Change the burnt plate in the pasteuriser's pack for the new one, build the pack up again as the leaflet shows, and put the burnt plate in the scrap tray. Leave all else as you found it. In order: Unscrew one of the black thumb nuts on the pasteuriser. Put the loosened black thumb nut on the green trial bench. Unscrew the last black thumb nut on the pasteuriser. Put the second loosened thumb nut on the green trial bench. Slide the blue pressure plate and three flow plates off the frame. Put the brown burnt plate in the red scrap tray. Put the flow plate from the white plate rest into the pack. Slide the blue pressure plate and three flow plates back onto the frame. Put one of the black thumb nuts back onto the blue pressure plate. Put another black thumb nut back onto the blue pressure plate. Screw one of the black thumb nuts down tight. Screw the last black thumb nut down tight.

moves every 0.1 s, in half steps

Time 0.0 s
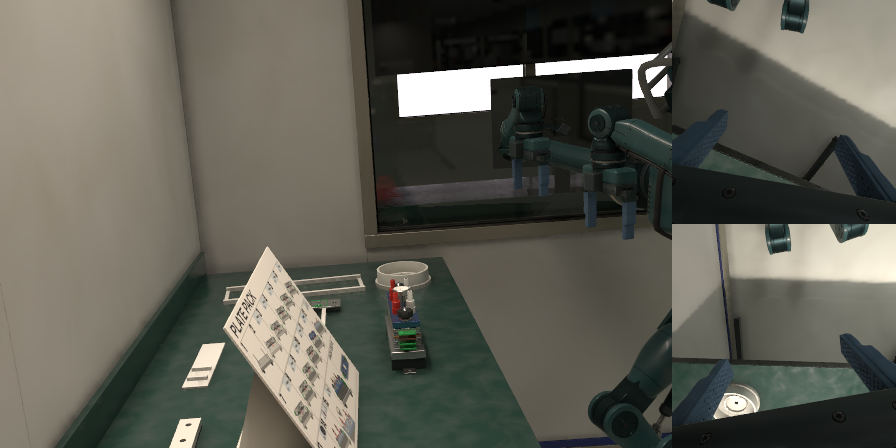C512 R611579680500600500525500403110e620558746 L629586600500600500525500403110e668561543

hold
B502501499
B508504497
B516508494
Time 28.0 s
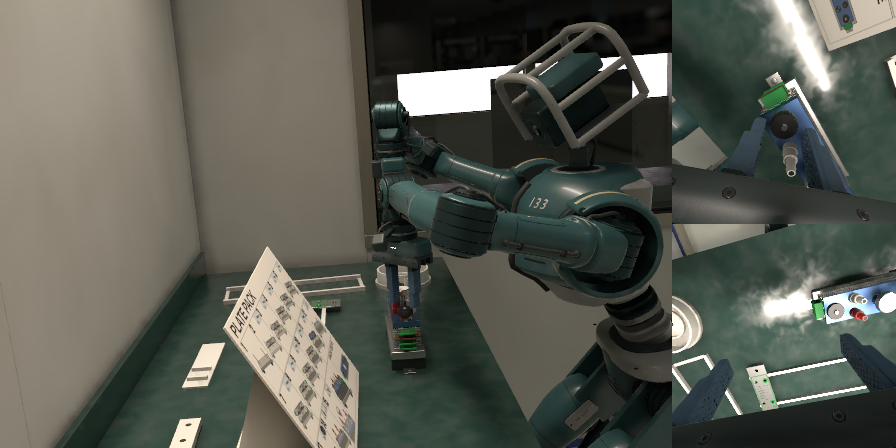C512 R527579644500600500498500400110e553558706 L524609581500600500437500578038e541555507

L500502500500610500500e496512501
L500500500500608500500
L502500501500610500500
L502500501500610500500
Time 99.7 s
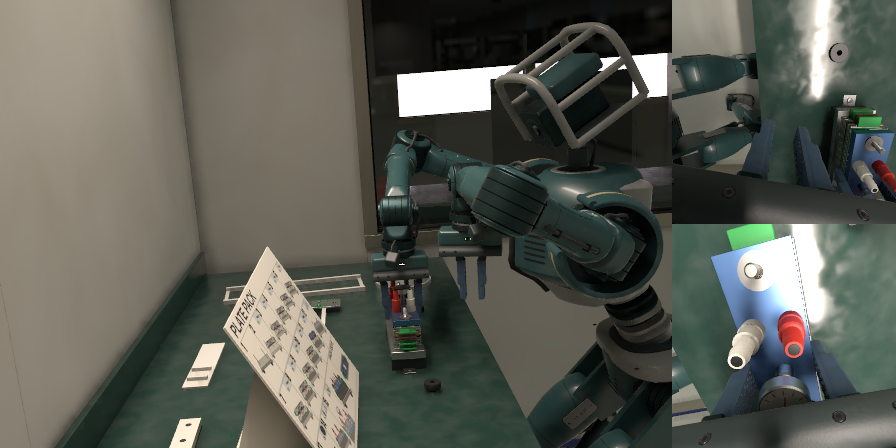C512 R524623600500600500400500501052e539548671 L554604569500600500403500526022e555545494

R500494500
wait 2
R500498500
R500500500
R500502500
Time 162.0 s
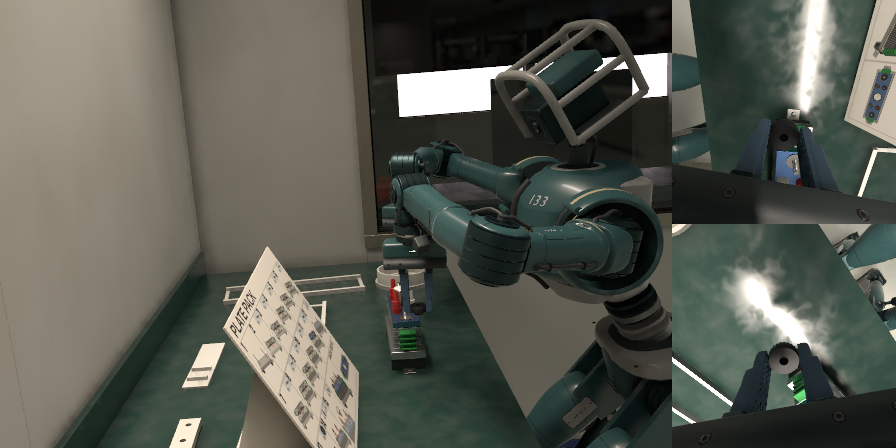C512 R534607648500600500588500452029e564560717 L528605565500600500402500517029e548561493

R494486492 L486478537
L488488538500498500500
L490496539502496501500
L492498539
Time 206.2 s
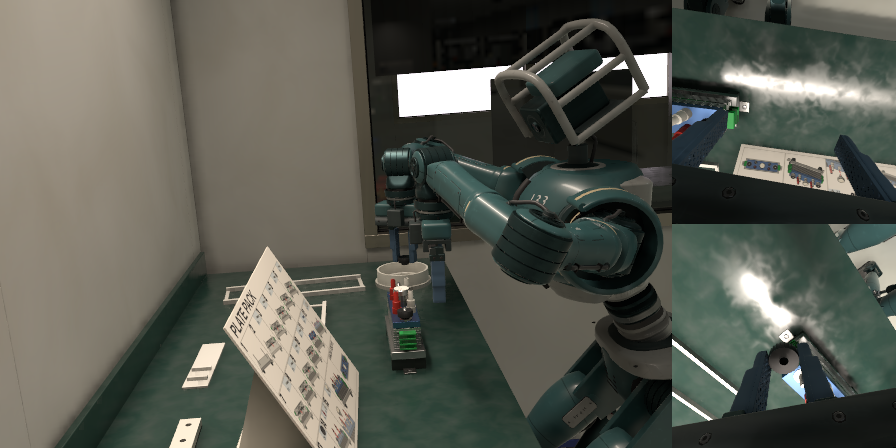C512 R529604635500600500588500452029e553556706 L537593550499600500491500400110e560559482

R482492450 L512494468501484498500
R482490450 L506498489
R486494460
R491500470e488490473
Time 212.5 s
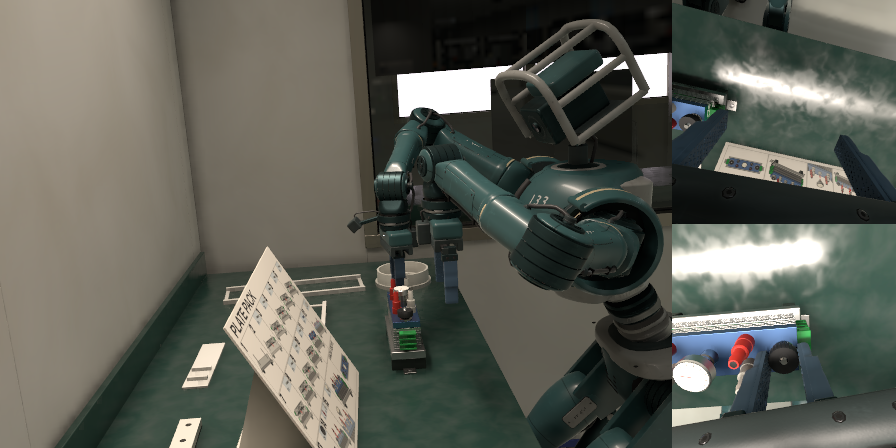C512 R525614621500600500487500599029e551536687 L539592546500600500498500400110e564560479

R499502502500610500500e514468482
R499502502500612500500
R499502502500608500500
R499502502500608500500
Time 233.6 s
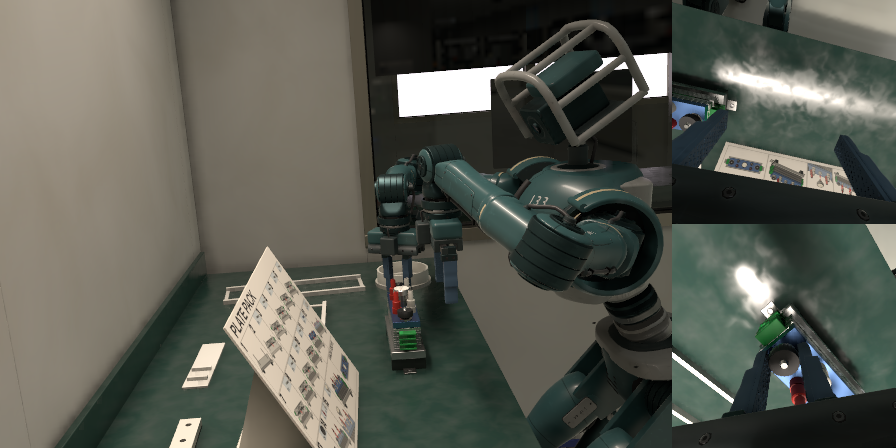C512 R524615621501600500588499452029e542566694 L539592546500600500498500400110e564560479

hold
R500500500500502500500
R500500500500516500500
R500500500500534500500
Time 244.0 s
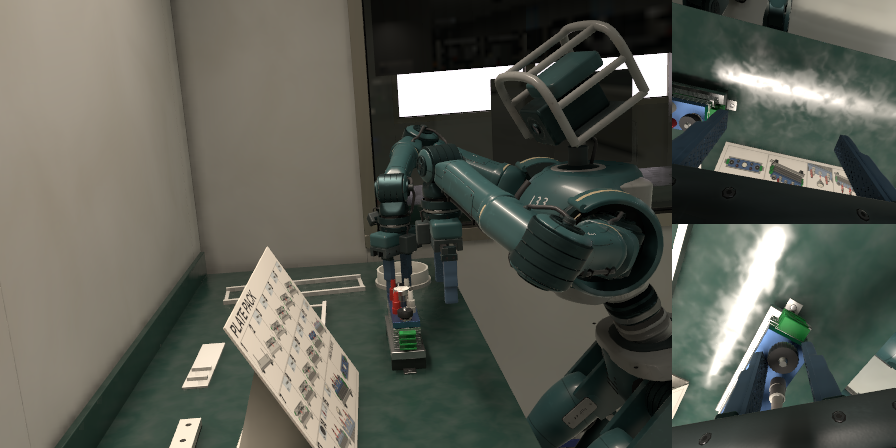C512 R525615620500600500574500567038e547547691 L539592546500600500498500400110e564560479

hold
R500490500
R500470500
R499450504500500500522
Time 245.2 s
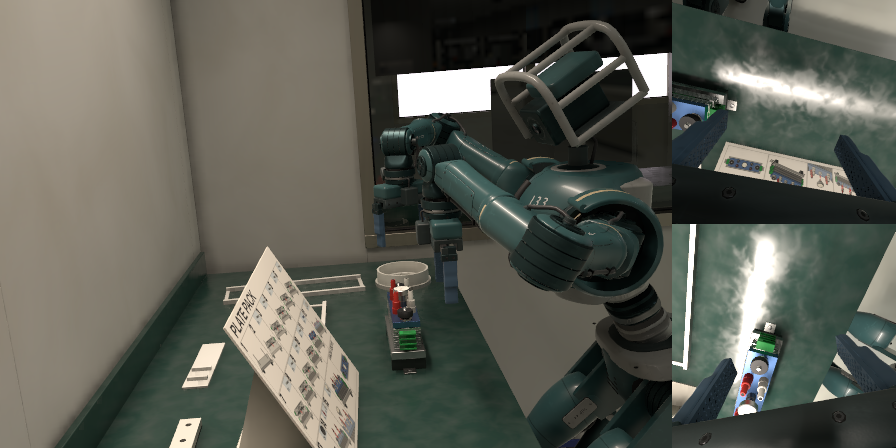C512 R530592641500600500589500546107e564542708 L539592546500600500498500400110e564560479

R521472566502524501500
R517478552502518501500
hold
R501498504501502498500
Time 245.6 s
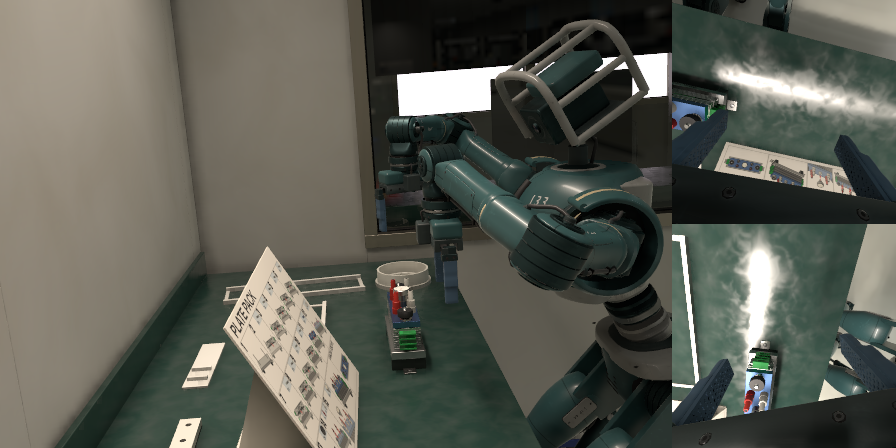C512 R534588651500600500594500534110e572543715 L539592546500600500498500400110e564560479

hold
hold
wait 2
R498502499
hold
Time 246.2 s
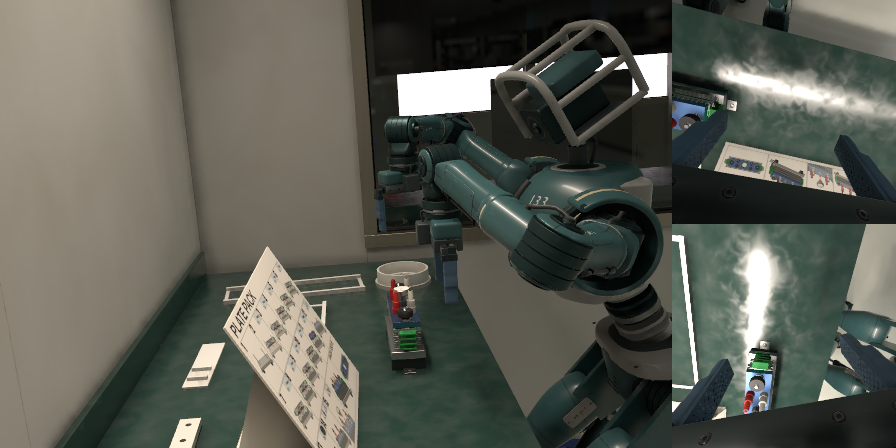C512 R534588651500600500594500534110e572543715 L539592546500600500498500400110e564560479

hold
hold
L493502527500500500460
L485504552500500500460
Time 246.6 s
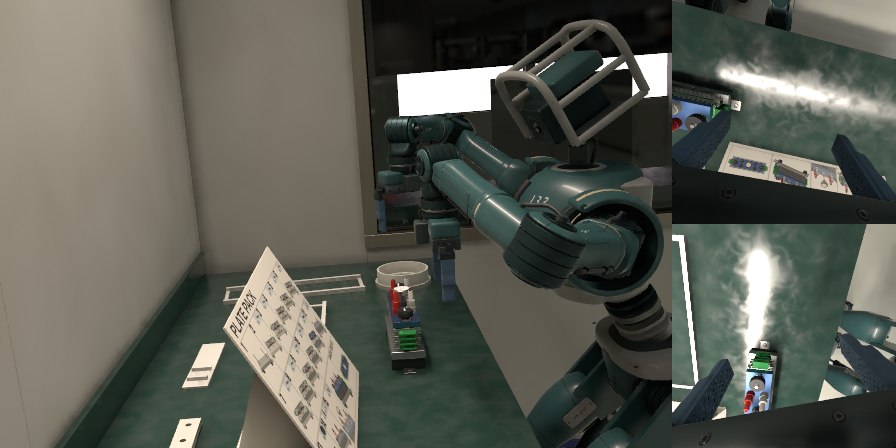C512 R534588651500600500594500534110e572543715 L538593550500600500498500400099e562559480

L484504564500500500460e451478547
L485506565500500500460
L485508565500500500460
L484508564500500500460
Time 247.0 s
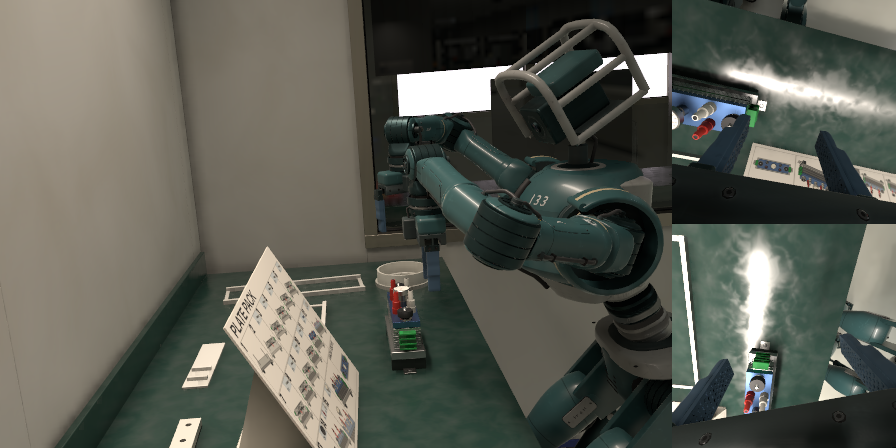C512 R533588651500600500594500534110e571543715 L534594564500600500498500400063e551556491

L484506564500500500460
L483504566502500501460
L482504562502500501460e470486553
L483506558500500500460
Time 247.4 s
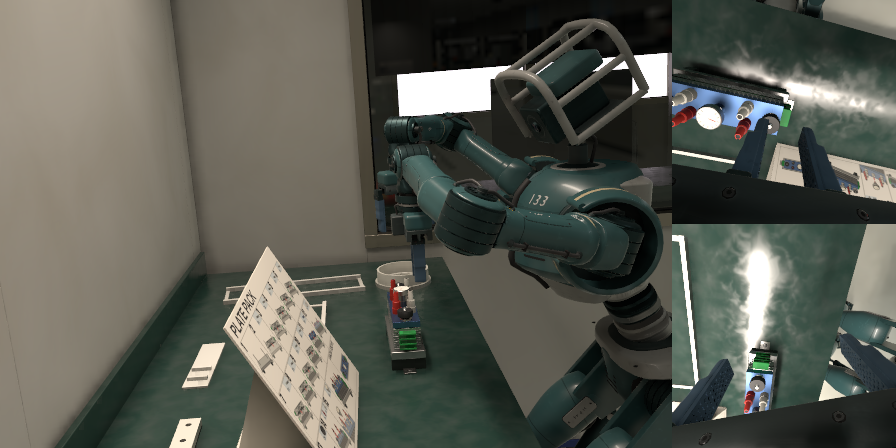C512 R533588651500600500594500534110e571543715 L531595578501600500498500400027e543553504

L489510547
L493516535
L493518527
L493518527
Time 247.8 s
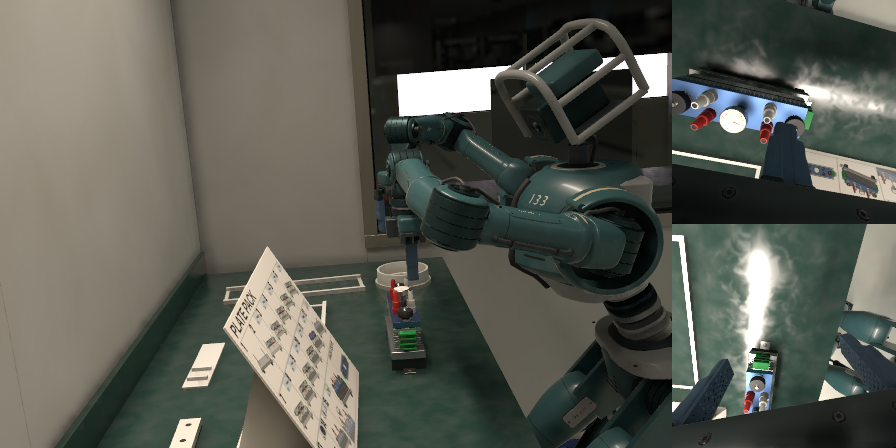C512 R534588651500600500594500534110e571543715 L529599586500600499498499400000e538553512

L493520529
L494520525
L498514514
hold
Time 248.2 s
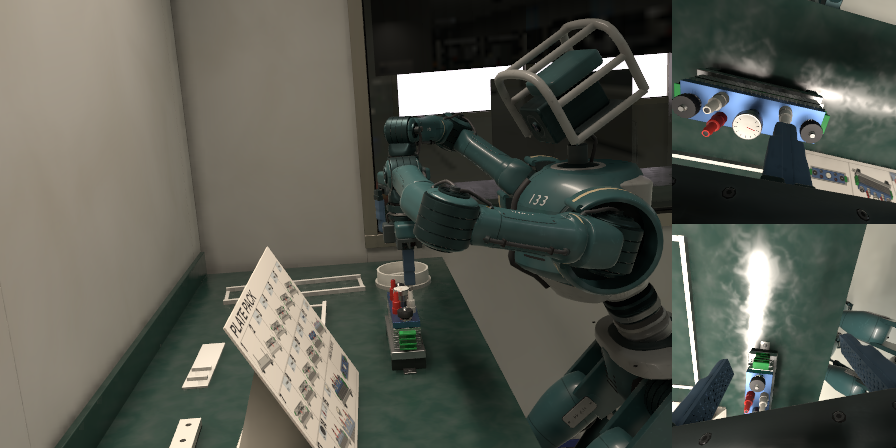C512 R533588651500600500594500534110e571543715 L528602590500600500498500400000e536555517

hold
hold
hold
Re501510498 L499504502
L497510501
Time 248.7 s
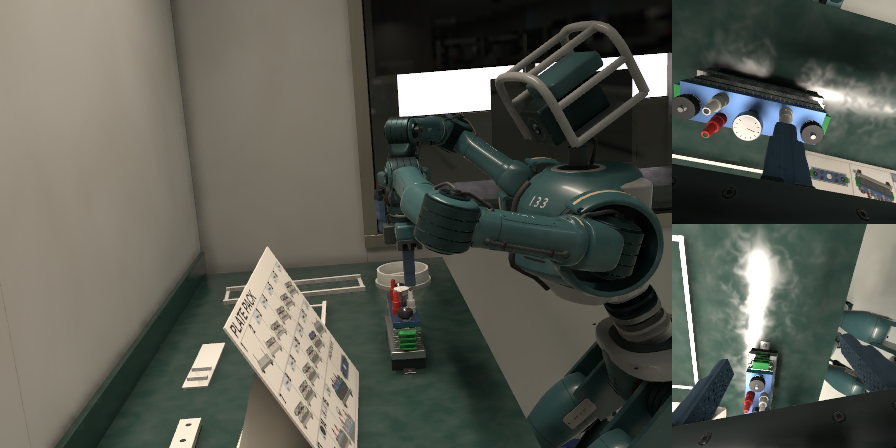C512 R534589651500600500594499534110e572544715 L528603591500600500498500400000e536556517

L498512499
L499512497
L499512497
L498508499
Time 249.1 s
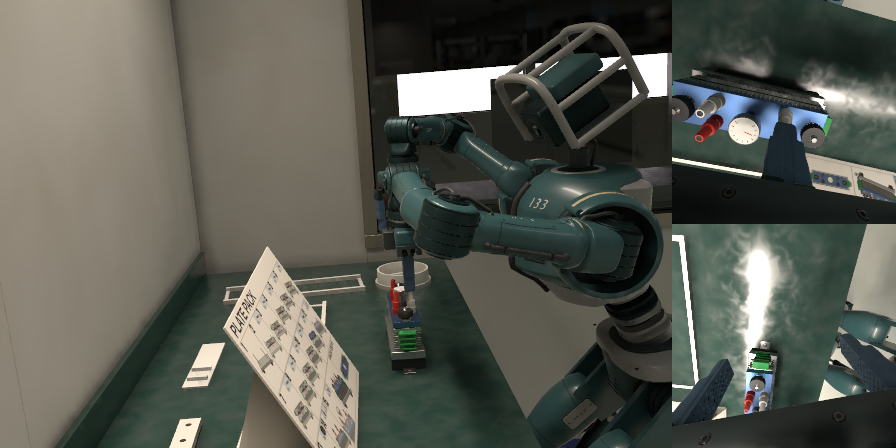C512 R533588651500600500594500534110e572544715 L527605590500600500498500400000e536557516

L500506500
L502508501
L502510501
L500512500
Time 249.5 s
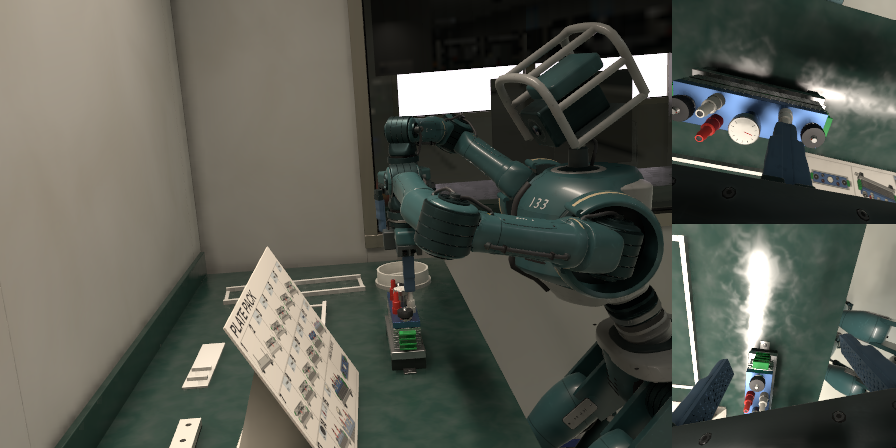C512 R534588651500600500594500534110e572544715 L527605590500600500498500400000e536558516

L500516500
L500518500
hold
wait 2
L502512501
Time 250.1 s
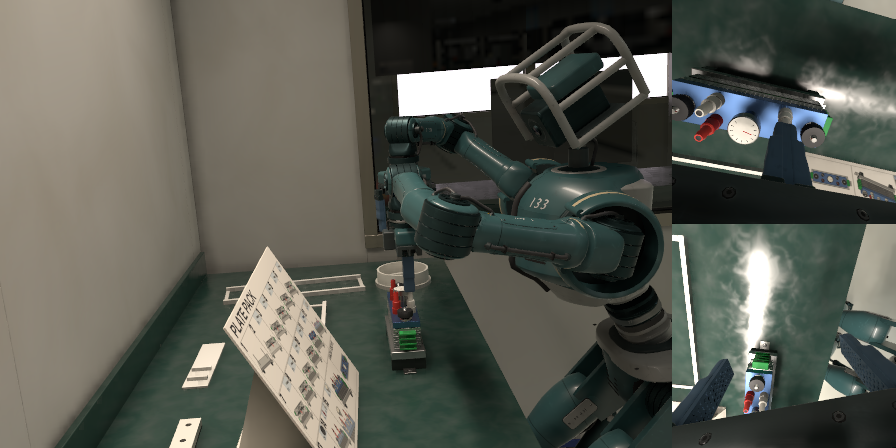C512 R534588651500600500594500534110e572544715 L527605590500600500498500400000e536558516

L503506499
L502500501
L502492501
L504472499
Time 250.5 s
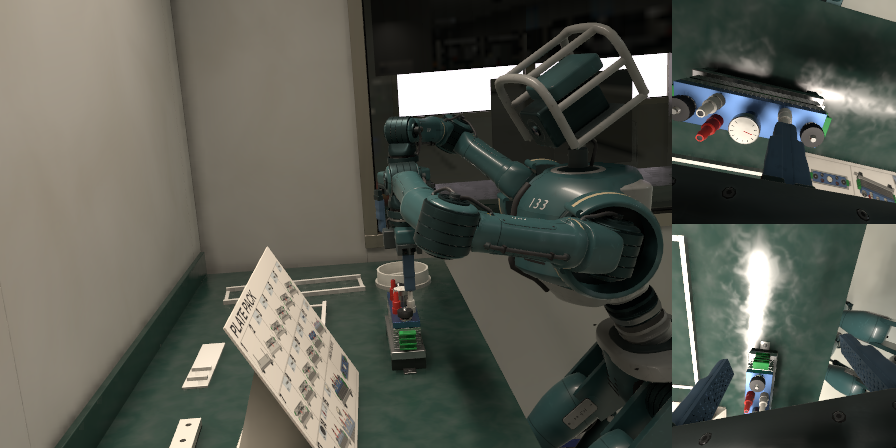C512 R533588651500600500594500534110e572544715 L528604590500600500498500400000e536557516

L505456491500500500540
L505464464500500500540
L507480439500500500540
L513486428500500500540
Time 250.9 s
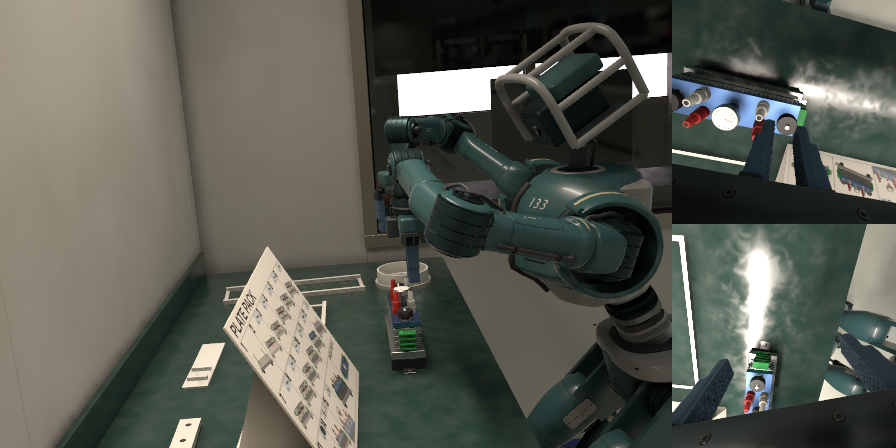C512 R533588651500600500594500534110e572544715 L529597583500600500498500400020e539555510

L514484431500500500540e535498436
L513484433500500500540
L511484434500500500540
L509486432498500499540
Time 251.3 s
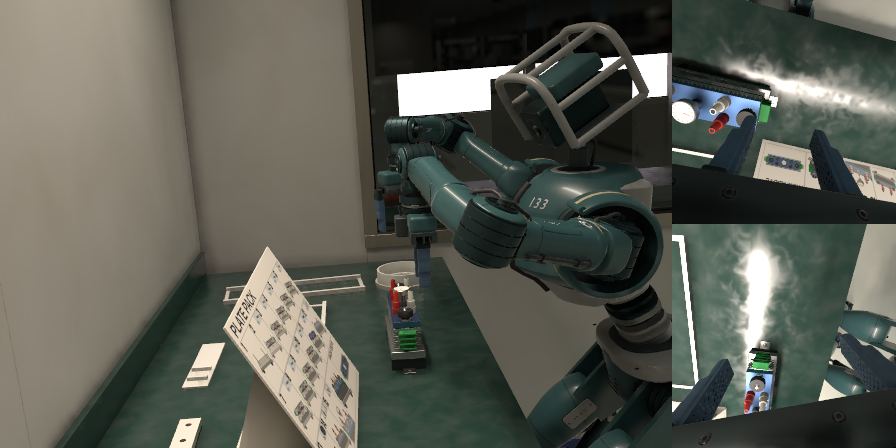C512 R533588651500600500594500534110e572544715 L532593566500600500498500400061e548556496

L511488434498500499540
L508494461500500500540
L502498488500500500536
hold
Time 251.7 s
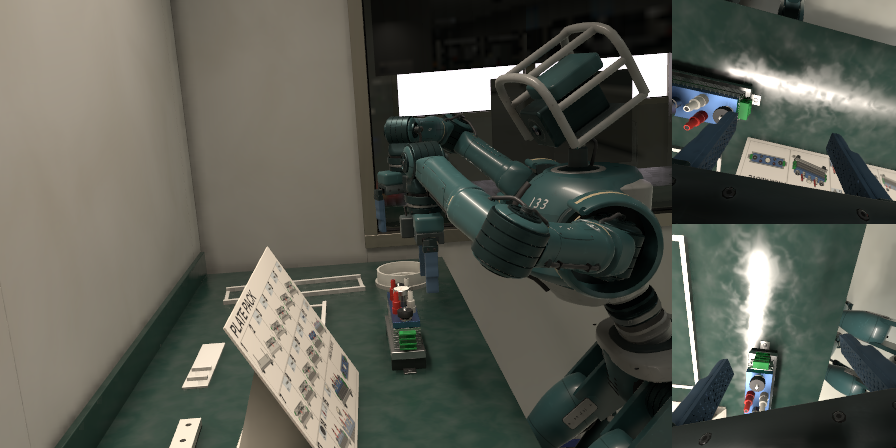C512 R533588651500600500594500534110e572544715 L533592558500600500498500400097e553558489

hold
hold
hold
hold
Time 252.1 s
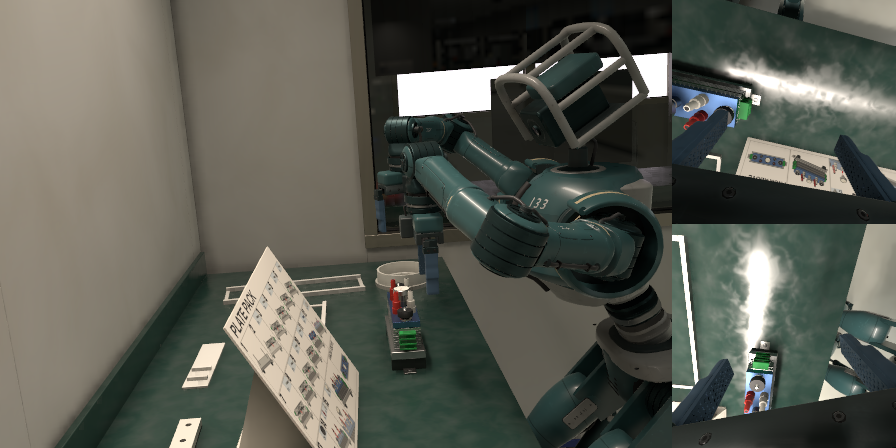C512 R533588651500600500594500534110e572544715 L533592559500600500498500400110e553558489

hold
hold
hold
hold
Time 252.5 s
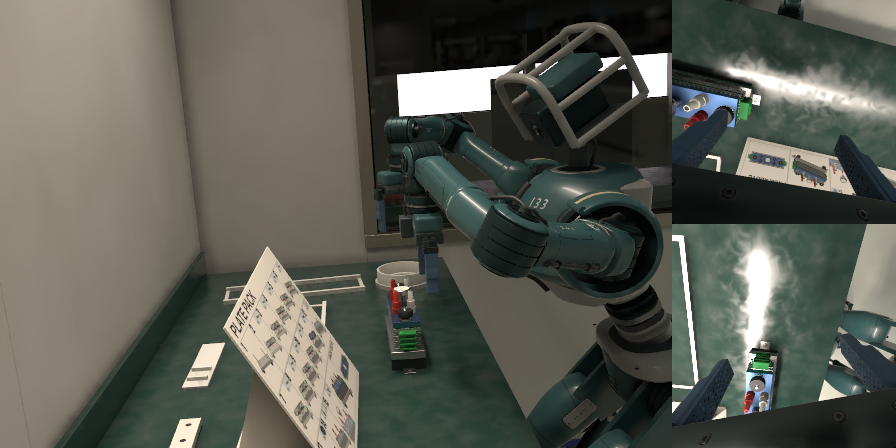C512 R533588651500600500594500534110e572544715 L533592559500600500498500400110e553558489

hold
hold
hold
hold
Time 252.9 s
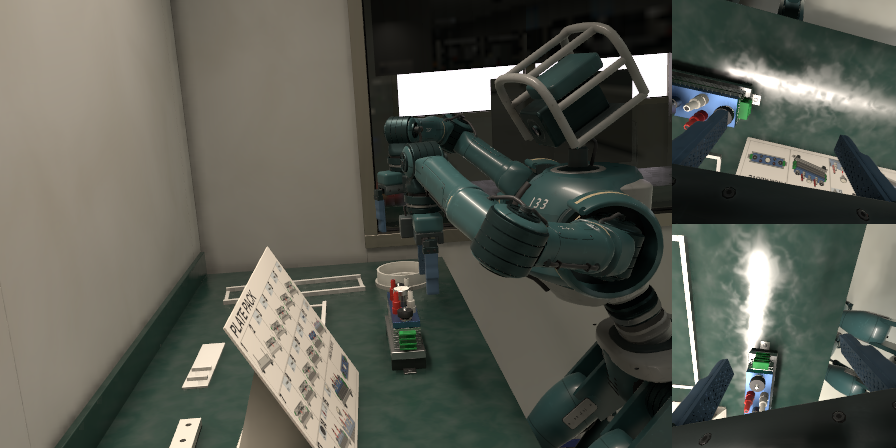C512 R533588651500600500594500534110e572544715 L533592559500600500498500400110e553558489

done
